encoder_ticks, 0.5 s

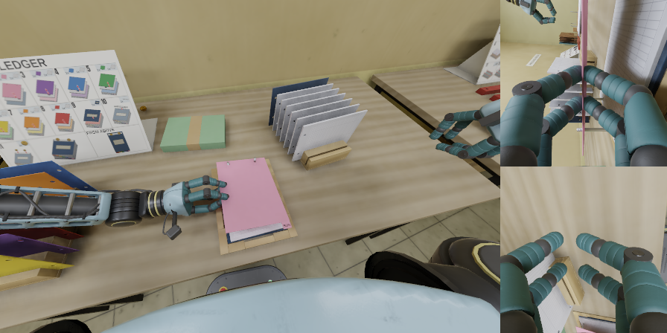R joints 63 130 -50 121 -68 79 7, 304 -505 170, 31 -5 -95, -94 15 -31, 12, tips 19 -27 131, 19 1 127, -19 2 127, -19 -27 131. L joints -63 130 24 130 58 42 14, 332 20 68, 5 -100 -7, -7 6 -100, 0, tips 19 5 130, 19 -6 130, -19 -6 130, -19 5 130. Torso joints 605. Base. Camera 124 -14 446, 59 -10 -80, -18 -98 0
2768,3532,1483,3427,1276,2943,2133,12,19,-27,131,19,1,127,-19,2,127,-19,-27,131,1328,3527,2318,3529,2706,2525,2209,0,19,5,130,19,-6,130,-19,-6,130,-19,5,130,605,0,0,2048

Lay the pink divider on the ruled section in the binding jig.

2769,3533,1482,3427,1277,2943,2132,12,19,-27,131,19,1,127,-19,1,126,-19,-26,131,1346,3539,2308,3530,2703,2515,2237,0,19,-14,119,19,27,104,-19,27,105,-19,-26,108,605,0,0,2048
